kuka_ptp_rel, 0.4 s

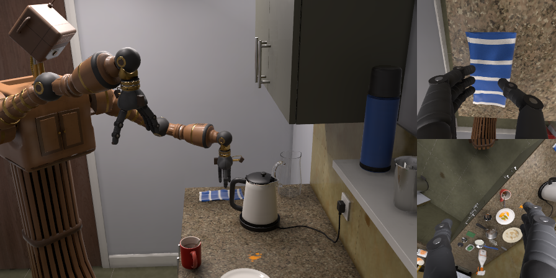R joints 111 -20 3 7 -113 -68, 680 2 556, 0 0 -100, 0 100 0, 126, tips 0 -75 145, 23 74 147, 0 74 147, -23 74 147. L joints 16 51 64 -131 89 -65, 473 656 71, 0 0 -100, 71 -70 0, 42, tips 0 31 145, 23 -29 146, 0 -29 146, -23 -29 146. Torso joints 877. Camera 1717 -712 986, -66 67 -35, 72 70 -3

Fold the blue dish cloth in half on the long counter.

R: PTP_REL {A1 0.17, A2 0.00, A3 -0.31, A4 0.05, A5 0.16, A6 -0.02}
L: PTP_REL {A1 -5.47, A2 1.74, A3 6.94, A4 2.49, A5 -0.53, A6 -10.55}
L: GRIP(38.9)
L: SET_thumb({thumb_x 0.0, thumb_y -0.4, thumb_z -0.5})
L: SET_index({index_x 0.0, index_y -0.5, index_z -0.3})
L: SET_middle({middle_x 0.0, middle_y 0.6, middle_z -0.3})
L: SET_ring({ring_x 0.0, ring_y -0.5, ring_z -0.3})
